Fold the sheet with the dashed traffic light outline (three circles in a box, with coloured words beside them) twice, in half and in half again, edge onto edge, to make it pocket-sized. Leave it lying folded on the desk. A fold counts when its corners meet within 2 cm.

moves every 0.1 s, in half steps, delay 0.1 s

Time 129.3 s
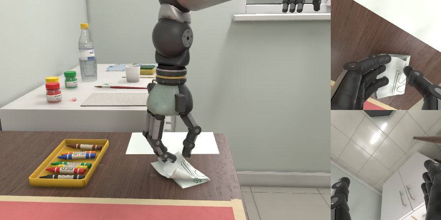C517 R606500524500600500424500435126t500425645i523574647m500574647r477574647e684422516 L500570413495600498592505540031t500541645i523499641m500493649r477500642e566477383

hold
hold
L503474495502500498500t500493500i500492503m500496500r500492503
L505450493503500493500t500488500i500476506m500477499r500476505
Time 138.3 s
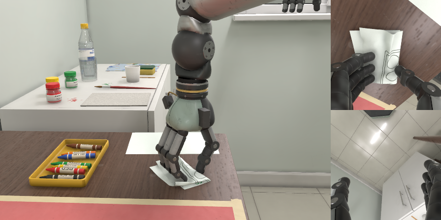C517 R606500524500600500424500435126t500425645i523574647m500574647r477574647e683422516 L511574404498600499589502546033t500524646i523473646m500473646r477473646e571477369

L502502498
Lt500500498
L500502498t500501496
Lt500504495
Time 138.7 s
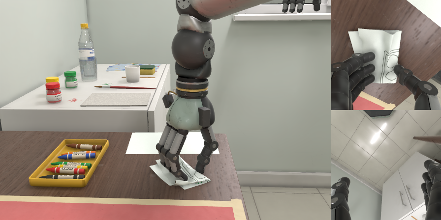C517 R606500524500600500424500435126t500425645i523574647m500574647r477574647e683422516 L511574404498600499589502546033t500524646i523473646m500473646r477473646e571477369

Lt500504495
Lt500502498
Lt500500501
Lt500498503
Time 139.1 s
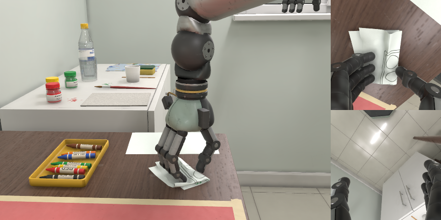C517 R606500524500600500424500435126t500425645i523574647m500574647r477574647e683422516 L510574404498600499589503546035t500526642i523473646m500473646r477473646e571477369

Li500504500m500506500r500507500
hold
hold
Lt500499501
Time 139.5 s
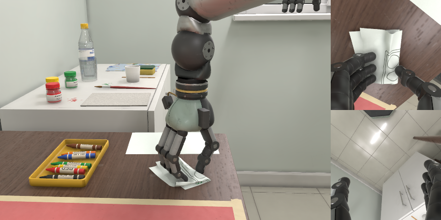C517 R606500524500600500424500435126t500425645i523574647m500574647r477574647e683422516 L510574404498600499589503546030t500525645i523476646m500477646r477478646e571477369

Lt500498501
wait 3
Lt500499499
hold
Lt500500498
hold
hold
L504498499
Lt500500501
L502492500
